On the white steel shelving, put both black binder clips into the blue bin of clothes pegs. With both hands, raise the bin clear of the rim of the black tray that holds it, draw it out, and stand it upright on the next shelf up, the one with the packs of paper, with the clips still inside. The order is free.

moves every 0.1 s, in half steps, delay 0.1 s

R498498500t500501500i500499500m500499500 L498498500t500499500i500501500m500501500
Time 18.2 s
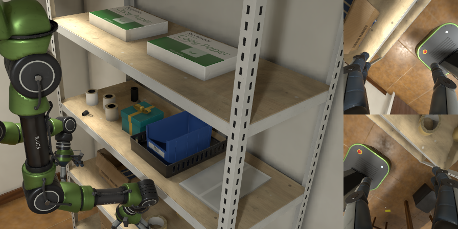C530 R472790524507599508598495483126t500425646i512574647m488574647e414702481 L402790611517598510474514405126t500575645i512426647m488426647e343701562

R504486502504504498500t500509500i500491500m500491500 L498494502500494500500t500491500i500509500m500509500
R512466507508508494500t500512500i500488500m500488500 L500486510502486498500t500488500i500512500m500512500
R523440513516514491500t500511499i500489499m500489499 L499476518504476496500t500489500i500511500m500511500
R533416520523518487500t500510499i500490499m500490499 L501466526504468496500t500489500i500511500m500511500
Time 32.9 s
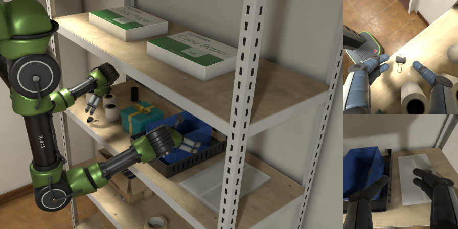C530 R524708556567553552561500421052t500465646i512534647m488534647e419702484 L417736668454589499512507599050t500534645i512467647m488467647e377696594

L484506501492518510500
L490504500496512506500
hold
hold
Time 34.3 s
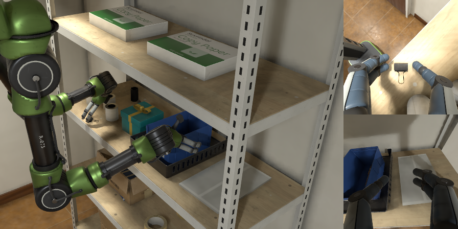C530 R524708556567553552561500421052t500465646i512534647m488534647e419702484 L414747668449586500522513597050t500534645i512467647m488467647e374697592

hold
hold
hold
Lt500501501
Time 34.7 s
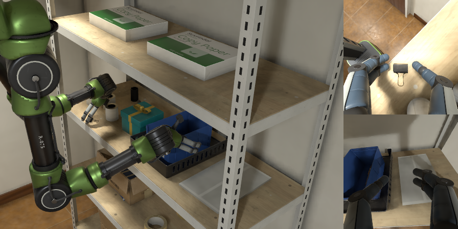C530 R523708556567553552561500421052t500465646i512534647m488534647e419702484 L413748668449586501522512597049t500533645i512467647m488467647e374697592

hold
L498504496t500493501i500508500m500508500
L500498496t500488500i500512500m500512500
L500498496t500488500i500512500m500512500
Lt500487500i500512500m500512500
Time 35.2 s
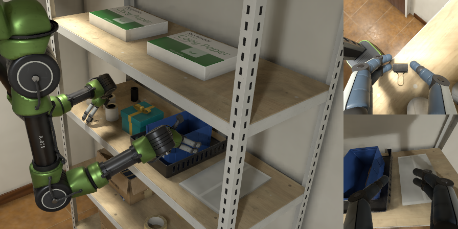C530 R524708556567553552561500421052t500465646i512534647m488534647e419702484 L414748668449586501522512597033t500526646i512476647m488476647e374697592

L498496498498498500500t500498500i500501500m500501500
Lt500497498i500501499m500503498
Lt500498498i500498499
Lt500495498i500503499m500507498
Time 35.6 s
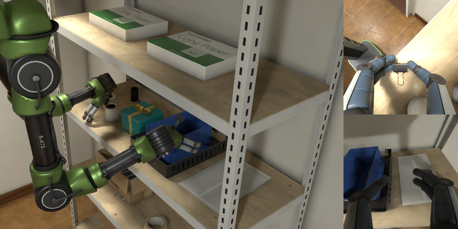C530 R524708556567553552561500421052t500465646i512534647m488534647e419702484 L414748668449586499521513597026t500522645i512481646m488477647e374697592

Lt500495499
hold
Li500501500
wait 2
L502472498
L506448496502502500500
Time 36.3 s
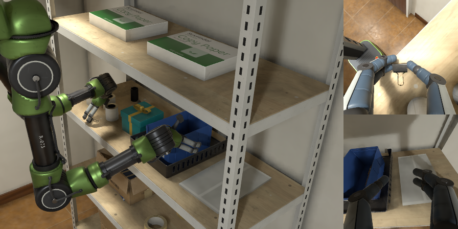C530 R524708556567553552561500421052t500465646i512534647m488534647e419702484 L414748668449586499521513597024t500521645i512483646m488477647e374697592

L518428491512506503500
L527426481524512505500
L541428474532518506500
L552430468538522506500m500508498
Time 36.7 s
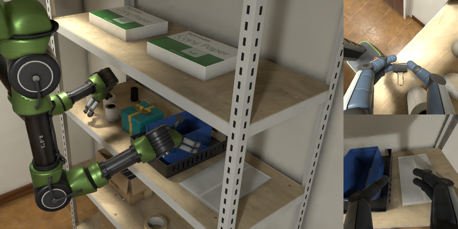C530 R524708556567553552561500421052t500465646i512534647m488534647e419702484 L416738667448586506524508597024t500521645i512483646m488477647e375697591

L562434465540524508500t500494499i500501500m500509498
L568438463540524508500i500502500
L576442462538526508500t500493498m500510498
L582444460538528506500t500492497i500503499m500511497
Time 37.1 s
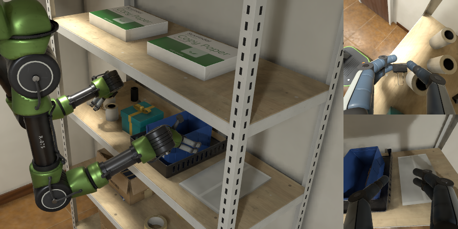C530 R524708556567553552561500421052t500465646i512534647m488534647e419702484 L426727662448579531537488592023t500521646i512484646m488477647e375698585

L588446456536530504500t500493497i500501499m500510497
L594446453536532502500t500495499
L603450449532532500500t500496499i500498500m500509497
L609452445530534499500t500498500i500497501m500508498
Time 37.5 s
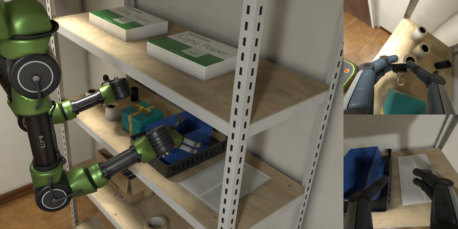C530 R524708556567553552561500421052t500465646i512534647m488534647e419702484 L441717656453568556552470580022t500520645i512486645m488477647e378698581

L613458443524534495500t500496499i500498501
L615462444522534493500t500496499
L615468442519534489500
L615472440515534489500
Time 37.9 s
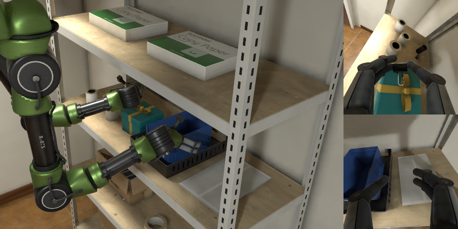C530 R524708556567553552561500421052t500465646i512534647m488534647e419702484 L461710647467558574566458562024t500521646i512484646m488478647e384696578

L615474438513534487500t500494498i500501500m500508498
L613476435511534485500t500493498i500502500m500509498
L612480431509534482500i500502499m500510497
L608484427505536482500t500492498i500502499m500511497
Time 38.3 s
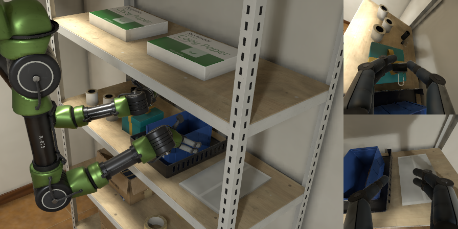C530 R524708556567553552561500421052t500465646i512534647m488534647e419702484 L482705637486553584573448545023t500521645i512484646m488477647e391693574

L604492423499538480500i500502499
L600500423491538480500
L590512426483536479500m500512497
L577522434475534481500
